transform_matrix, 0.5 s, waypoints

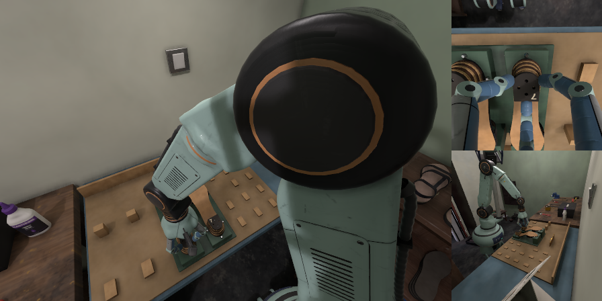R 311 149 96, 0 0 -100, 51 86 0, 38, tips 0 -28 146, 24 13 147, -23 13 146. Base. Camera 43 167 676, 63 -38 -68, -52 -86 0
matrix: -0.862 0.508 -0.004 0.311 0.508 0.862 0.003 0.149 0.005 0.000 -1.000 0.096; gripper: 0.038; thumb: 0.000 -0.028 0.146; index: 0.024 0.013 0.147; middle: -0.023 0.013 0.146
base: 0.000 0.000 0.000

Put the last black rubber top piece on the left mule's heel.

matrix: -0.861 0.508 -0.005 0.311 0.508 0.861 0.003 0.149 0.006 0.000 -1.000 0.091; gripper: 0.021; thumb: 0.000 -0.020 0.144; index: 0.015 0.007 0.143; middle: -0.015 0.009 0.143
